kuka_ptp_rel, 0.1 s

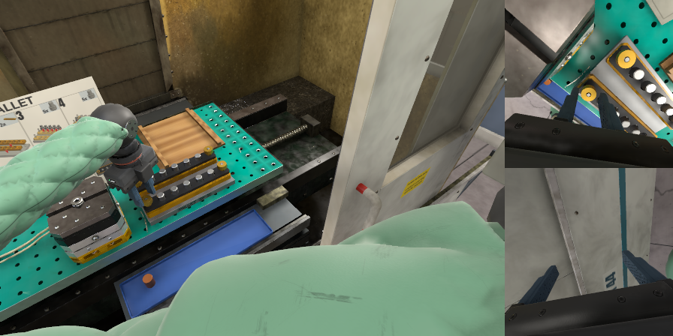R joints -28 53 -54 113 -69 -50 16, 239 -275 725, 81 8 -58, -57 -10 -81, 110. L joints 55 62 -73 107 70 -81 80, 689 389 1024, 0 0 -100, 58 -81 0, 34. Torso joints 931. Base. Camera 135 370 1568, 64 -32 -70, -49 -87 -4

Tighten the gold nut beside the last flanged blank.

L: PTP_REL {A1 -0.17, A2 -0.12, A3 -0.06, A4 -0.14, A5 -0.17, A6 0.17, A7 0.01}
